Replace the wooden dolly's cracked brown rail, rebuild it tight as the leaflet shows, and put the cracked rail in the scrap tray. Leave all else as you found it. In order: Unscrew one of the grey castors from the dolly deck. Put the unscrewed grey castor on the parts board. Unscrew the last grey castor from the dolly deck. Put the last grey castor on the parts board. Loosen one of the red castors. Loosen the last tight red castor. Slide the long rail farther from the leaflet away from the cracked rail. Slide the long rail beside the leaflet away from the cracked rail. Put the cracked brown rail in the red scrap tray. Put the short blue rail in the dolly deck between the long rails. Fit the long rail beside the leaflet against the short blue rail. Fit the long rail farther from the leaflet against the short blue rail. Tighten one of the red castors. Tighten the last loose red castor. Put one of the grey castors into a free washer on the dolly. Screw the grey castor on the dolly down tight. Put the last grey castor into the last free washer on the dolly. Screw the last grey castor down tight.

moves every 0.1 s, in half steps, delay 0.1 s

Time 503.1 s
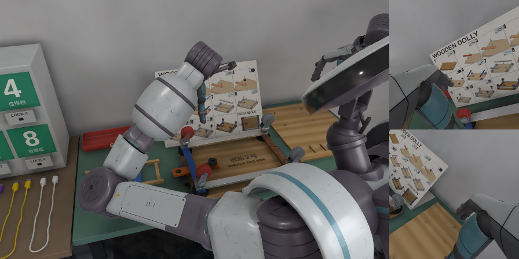C535 R622637515500600500451500587119t521487652i530630654m506630655e728562426 L494642482500600500550500413119t521514652i530370654m506370654e438654395

hold
B498502498
B493507493
B486513487
B479520480
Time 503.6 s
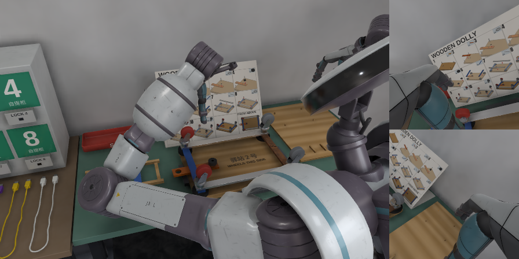C535 R624638512500600499452500588119t521487652i530630654m506630655e728562420 L495643482500600500548500412119t521513652i530370654m506370654e438654395

B473527474
B469532469
B465536466
B463537464
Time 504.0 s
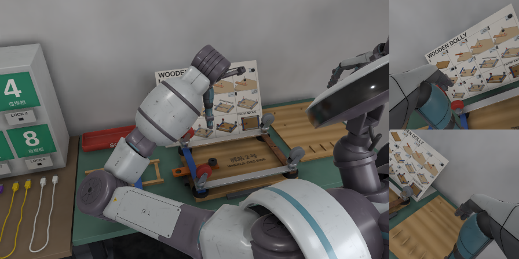C535 R633637492500600500460500592119t521487652i530630654m506630655e729562393 L502642472500600500541500409119t521514652i530370654m506370654e438654391

B463538464
B464537464
B466535466
B469531470
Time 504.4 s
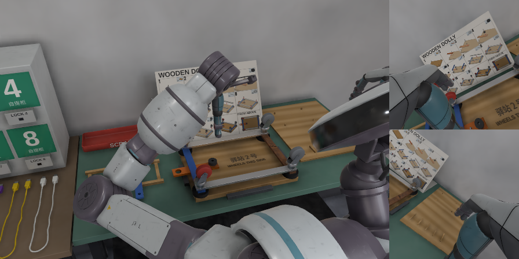C535 R641637469500600500468500595119t521487652i530630654m506630655e728562367 L509642462500600500532500405119t521514652i530370654m506370654e437654388

B474526475
B480520480
B487514486
B494507494
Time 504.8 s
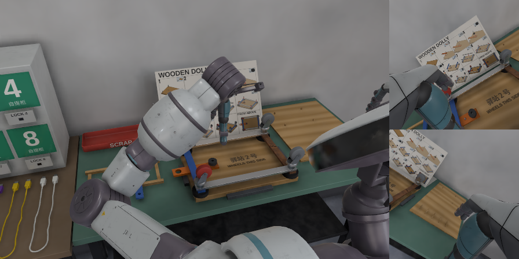C535 R646637451500600500475499597119t521487652i530630654m506630655e725562338 L513642453500600500525500403119t521514652i530370654m506370654e436654384

hold
hold
hold
hold
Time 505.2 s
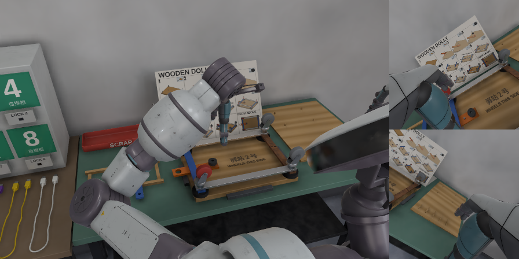C535 R646638452500600500475500597119t521487652i530630654m506630655e724562338 L513642454500600500525500403119t521513652i530370654m506370654e436654384

hold
hold
hold
hold
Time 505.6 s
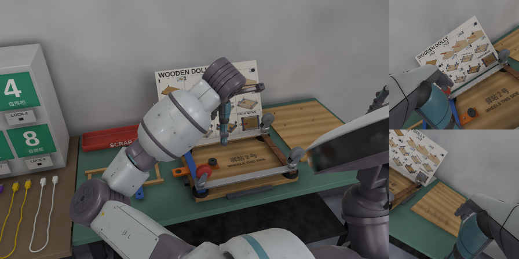C535 R646637451500600500475500597119t521487652i530630654m506630655e724562338 L513642453500600500525500403119t521514652i530370654m506370654e436654384

hold
hold
R503502499
R503504499499502502500e509516499
R504506499499504504500e515526500
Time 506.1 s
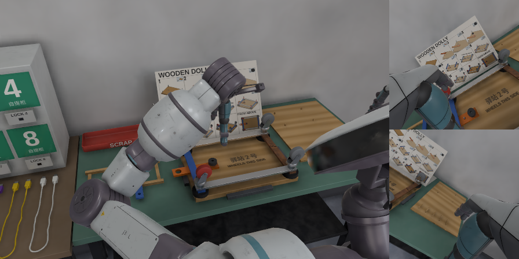C535 R646638451500600500475500597119t521487652i530630654m506630655e724562338 L513642453500600500525500403119t521514652i530370654m506370654e436654384

R505506497498504506500e517530499
R505508497498504506500e519532500
R506510495498504506500e521540500
R503512497498504506500e522546503
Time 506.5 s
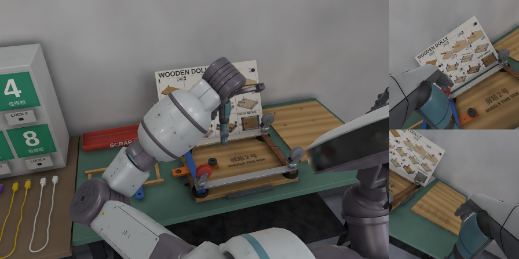C535 R647639450495600499479500598119t521487652i530630654m506630655e729570338 L513642453500600500525500403119t521514652i530370654m506370654e436654384

R503514497498504508500e524552505
R499516497496504507500e524558510
R496518499496506507500e523562513
R492520500496504507500e523568520
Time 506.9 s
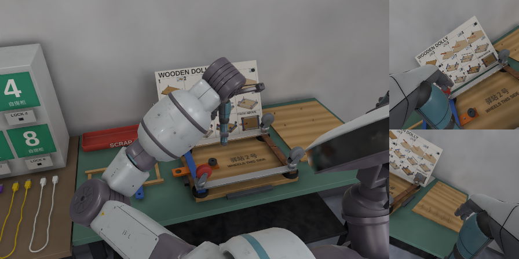C535 R647642450490600497481501598119t521487652i530630654m506630655e733579338 L513642453500600500525500403119t521514652i530370654m506370654e436654384

R485518500497504510500e523570522
R481520500495504509500e518572529
R477522501496502507500e514576536
R470520503496500507500e512578542
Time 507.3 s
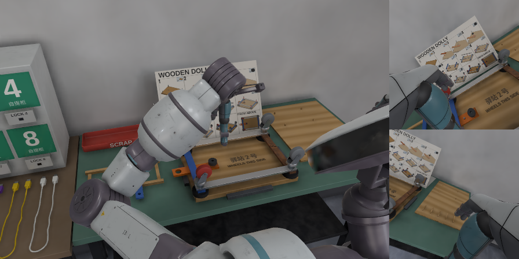C535 R643646450484599495484503599119t521487652i530630654m506630655e737593343 L513642453500600500525500403119t521514652i530370654m506370654e436654384

R463516503496500507500e509574547
R460516502496500505500e502572555
R455514505496498505500e496570560
R448510505497498503500
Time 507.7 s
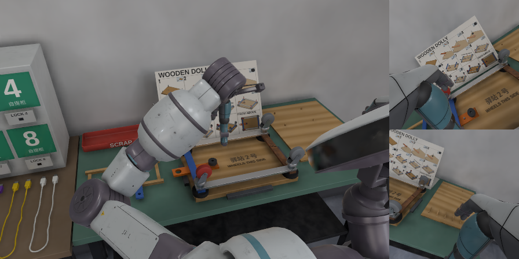C535 R635649450479597492484504599119t521487652i530630654m506630655e738611355 L513642453500600500525500403119t521514652i530370654m506370654e436653384

R444510506496496501500
R440504504496496501500
R440500504498496499500e477552581
R438498504499496497500e471540579 Le498498499
